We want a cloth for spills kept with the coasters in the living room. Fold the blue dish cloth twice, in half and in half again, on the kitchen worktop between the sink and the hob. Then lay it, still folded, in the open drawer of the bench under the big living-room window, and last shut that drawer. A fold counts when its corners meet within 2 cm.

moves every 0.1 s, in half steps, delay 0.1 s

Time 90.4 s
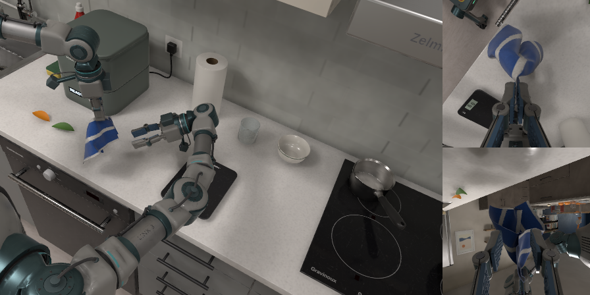C546 R463701447408536483519500402036e502680376 L439676441508600501481500598002e355615433

hold
hold
hold
hold
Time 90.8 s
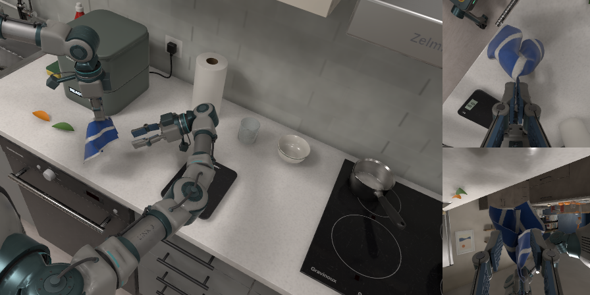C546 R463701447408536483519500402036e502680376 L439676441508600501481500598002e355615433

hold
hold
hold
hold
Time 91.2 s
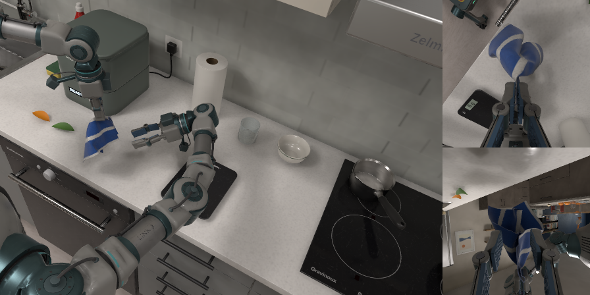C546 R463701447408536483519500402036e502680376 L439676441508600501481500598002e355615433

hold
R487496494
R477494490
R465492485500500503500
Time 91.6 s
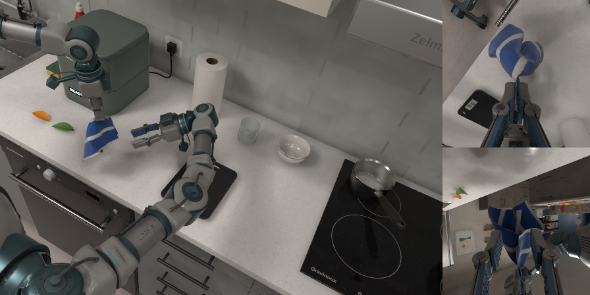C546 R461701446408536483519500402036e503681375 L439676442508600501481500598002e355615433

R460492482499500504500 L497496497503500500500
R455494484
R455498487 L499498499500500500500
R464500489 L499498499
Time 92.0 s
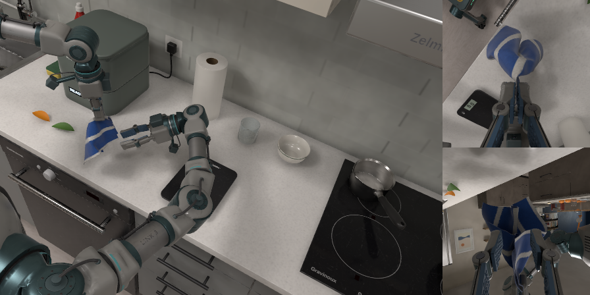C546 R453700443408534482519499402036e505684372 L439676441508600502481499598002e355615433

R476500491
R487498494
R496498496
hold
